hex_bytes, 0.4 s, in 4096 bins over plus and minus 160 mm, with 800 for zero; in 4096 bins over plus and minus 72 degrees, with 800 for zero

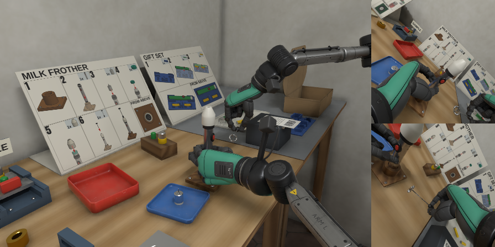R 145 293 769, 5 98 18, -96 0 28, 0, tips 16 38 124, 16 59 125, 7 45 62, -10 43 56, -22 42 51. L 49 293 628, -6 17 98, 100 0 6, 16, tips 14 -32 124, 19 -63 125, 7 -63 125, -10 -43 56, -22 -42 51. Base. Camera 383, -1 34 94, 100 2 0

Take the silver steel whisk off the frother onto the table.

87081D9F2800800800FFF800800800800800800800800800800800800800800800800800800800800800FCB800800800800800800800800800800800800800800800800800800
